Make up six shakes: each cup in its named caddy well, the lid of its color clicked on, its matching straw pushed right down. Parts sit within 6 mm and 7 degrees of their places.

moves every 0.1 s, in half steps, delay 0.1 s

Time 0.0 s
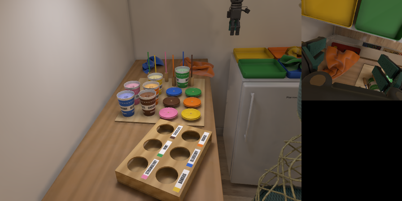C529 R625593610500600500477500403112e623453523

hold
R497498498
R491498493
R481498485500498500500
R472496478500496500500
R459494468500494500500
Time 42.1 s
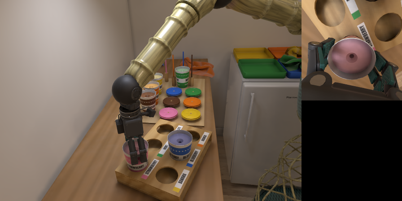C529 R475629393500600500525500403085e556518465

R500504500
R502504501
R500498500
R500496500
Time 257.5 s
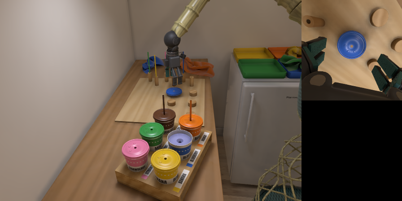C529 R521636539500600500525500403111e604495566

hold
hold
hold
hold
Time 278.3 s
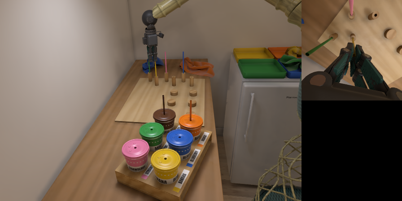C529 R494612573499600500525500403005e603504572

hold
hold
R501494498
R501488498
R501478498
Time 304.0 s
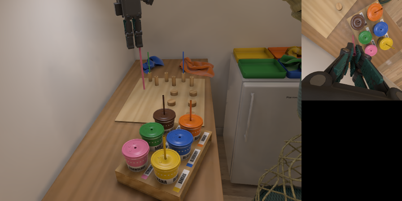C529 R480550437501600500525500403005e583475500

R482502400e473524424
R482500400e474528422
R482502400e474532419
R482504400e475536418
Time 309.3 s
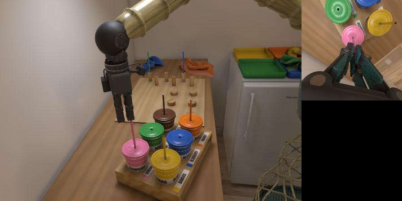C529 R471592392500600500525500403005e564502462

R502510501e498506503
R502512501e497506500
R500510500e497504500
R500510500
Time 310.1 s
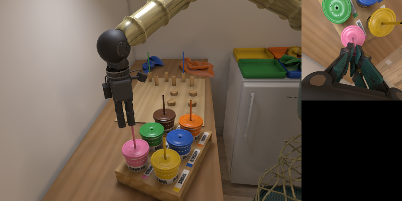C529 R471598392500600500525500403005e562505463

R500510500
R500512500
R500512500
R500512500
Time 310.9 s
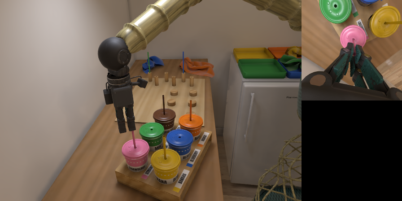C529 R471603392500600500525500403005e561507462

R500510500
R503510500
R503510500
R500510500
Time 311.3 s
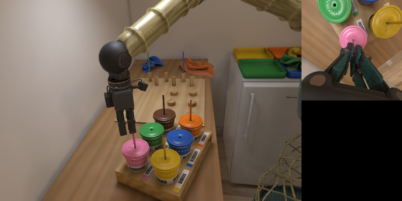C529 R471605392500600500525500403005e561508462

R498510499
R500512500
R500512500
R500510500
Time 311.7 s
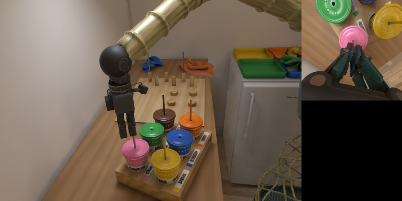C529 R471608392500600500525500403005e560509462

R500510500
R502510501
R500500500
R500500500
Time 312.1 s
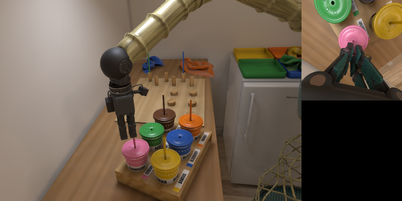C529 R471609392500600500525500403005e560510462

hold
hold
hold
hold
R500500500500500500528
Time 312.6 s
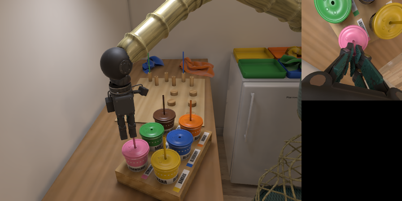C529 R471609392500600500525500403005e560509462

hold
hold
hold
hold
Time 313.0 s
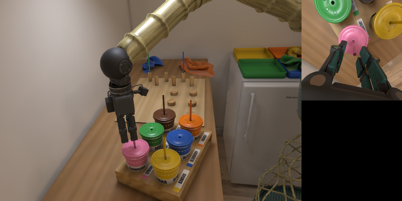C529 R471609392500600500525500403034e560510462

hold
R502492501
R502484501
R500472500
R500462500
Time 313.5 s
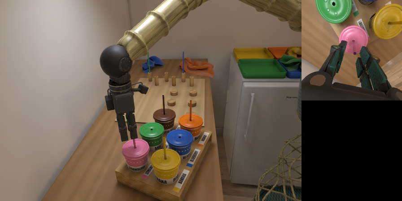C529 R471606392500600500525500403034e561508462

R501450506
R502444517
R504446544
R504456569e513462555
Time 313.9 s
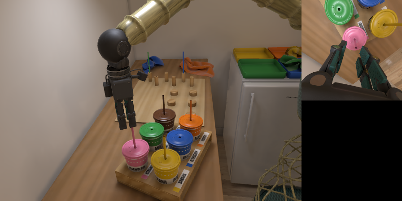C529 R472594397500600500525500403034e564501466

R504472589e512466570
R504488596e511472574
R504496596e510476571
R505498595e513478568
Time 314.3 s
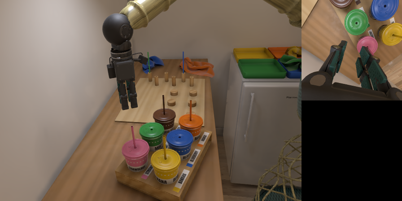C529 R472591415500600499525500403034e566495478

R506498596e513482568
R506498596e514484567
R506500596e515486565
R505500595e515488565
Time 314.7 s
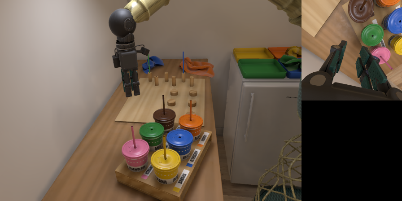C529 R474590436500600499525499403034e569491493

R506500596e517490563
R505500598e518492562
R505500598e519496563
R505500595e519496560
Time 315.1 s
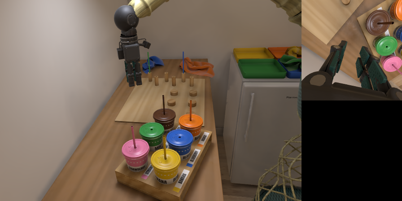C529 R475591459500600499525499403034e575488511

R505500595e520498559
R505498595e520500559
R506498596e521500557
R508498597e523500556
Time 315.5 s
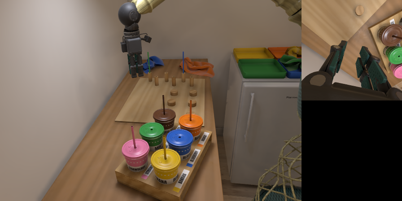C529 R476591481500600499525499403034e579488524

R506498596e523504556
R506500593e522506553
R506502593e522508550
R506502593e522508550
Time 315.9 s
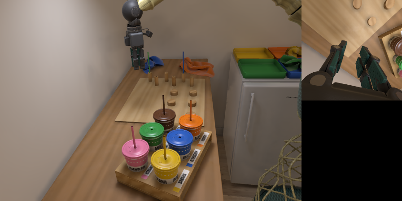C529 R478591502500600499525499403034e585489536

R505498595e522510550
R505498595e522510547
R505500595e521512544
R506498596e523514543
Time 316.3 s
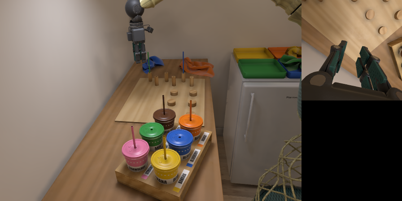C529 R479590523500600499525499403034e590492547

R506498596e523514543
R505498595e519516540
R505500595e518516539
R506502596e517518536
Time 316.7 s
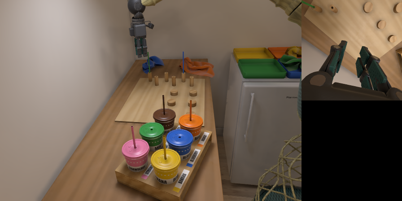C529 R480590544500600499525499403034e594495557

R506500596e516518535
R508500595e514522534
R506500593e514522531
R506500593e511524529
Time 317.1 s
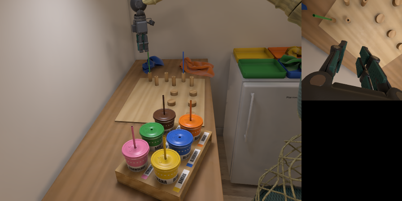C529 R482591565500600499525499403034e598500564

R506500591e509524527
R507502586e507524523
R504508576e504524521
R502516562e499524517
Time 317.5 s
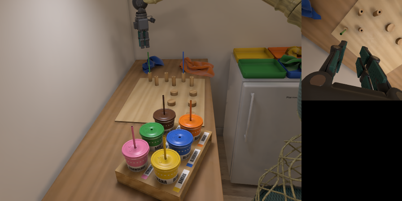C529 R483591582500600499525499403034e599504569

R503524542e499520512
R503528525e497518508
R501522511e498512503
R499514502e499506502
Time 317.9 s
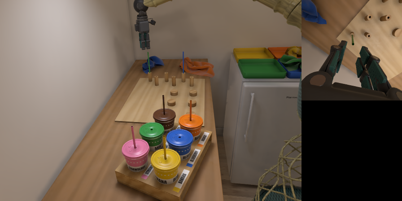C529 R483597591500600499525499403034e598510572

R500506497
hold
hold
R501502498
R500506497500500500503
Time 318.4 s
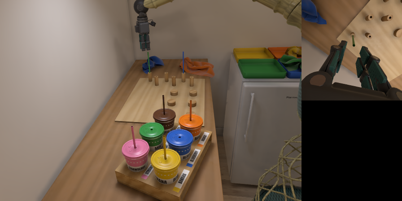C529 R483598591500600500525500403034e598510572

R498512499500500500503
R500518500502500501494
R501526498
R502530497500500500491
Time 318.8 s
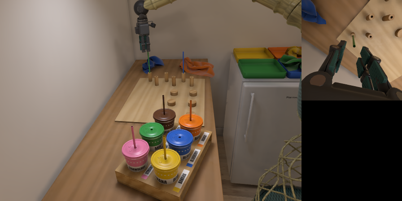C529 R483601591500600500525500403030e598511572

R500532497
R498532499
R500526497
R501520498
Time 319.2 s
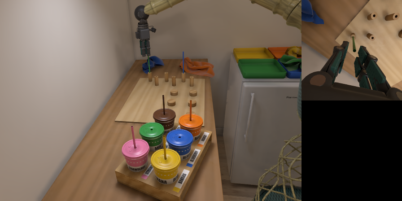C529 R483609591500600500525500403026e596514572

R501512498
R501508498500500500503
hold
hold
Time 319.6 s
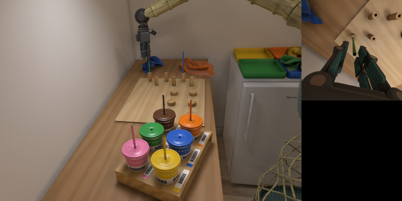C529 R483611591500600500525500403026e596515573

hold
R501498498500500500497
hold
hold
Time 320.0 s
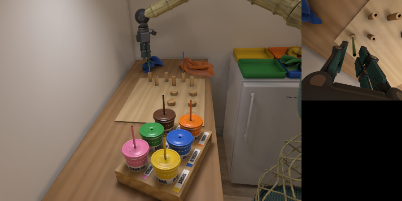C529 R483612591500600500525500403024e596515573

hold
R500498497500500500476
hold
hold
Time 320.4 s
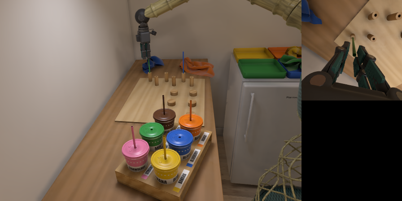C529 R483611591500600500525500403006e596515573

hold
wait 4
R500494500
R500488500
R500478497e506496502
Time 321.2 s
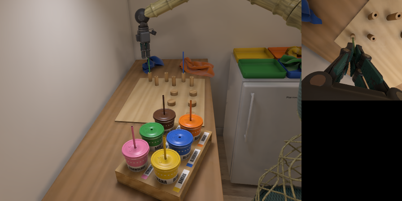C529 R483610591500600500525500403005e596514572

R500470497
R501458498
R501450498
R498440499
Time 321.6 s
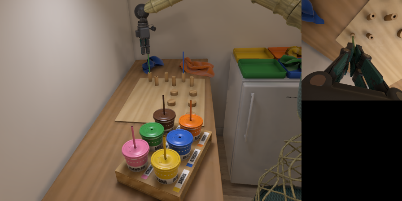C529 R483602591500600500525500403005e598511572

R498430499
R500420497e509472492
R500408497e510472490
R501402498e508470486
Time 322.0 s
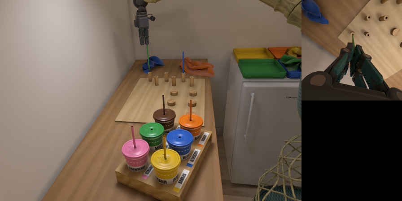C529 R483585591500600500525500403005e600505570

R501400496e508468483
R499398489e503466480
R498400476e501466476
R500412454e505462474
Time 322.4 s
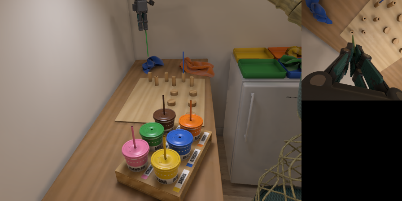C529 R483563589500600500525500403005e601498566

R502426433e508460473
R502446416e508460471
R501468404e506464472
R503486398e507466475
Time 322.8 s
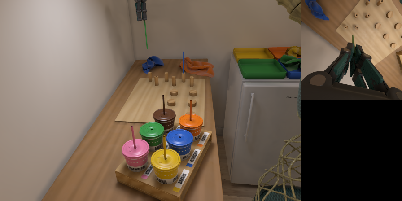C529 R483551571500600500525500403005e603489560

R504496397e505470474
R504498397e502474474
R501498394e498476470
R500498396e495476468
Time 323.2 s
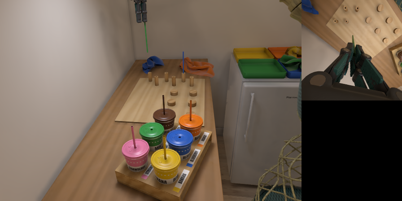C529 R484550549500600500525500403005e604482554

R501500397e493478467
R503500398e491480465
R503500398e489480461
R501498394e489480459
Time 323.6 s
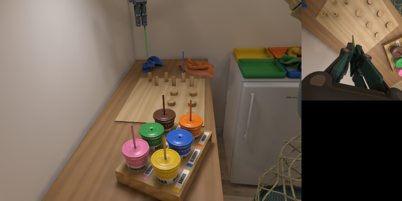C529 R484551527500600500525500403005e602478545

R503500396e486482459
R504500397e486484456
R503498398e484486455
R501498397e484486452
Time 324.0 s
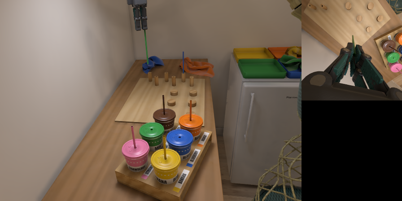C529 R484550504500600500525500403005e599474535

R501498397e482488451
R503498396e482490448
R501498397500500500500e482490445
R503500396e480492444
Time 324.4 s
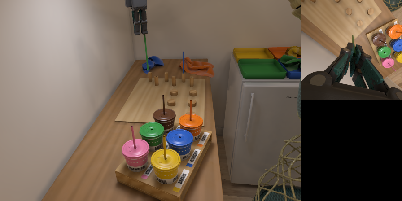C529 R485550481500600500525500403005e595471524

R502500393e481494442
R501502394e481496440
R501500397e481496440
R503500398e483498441
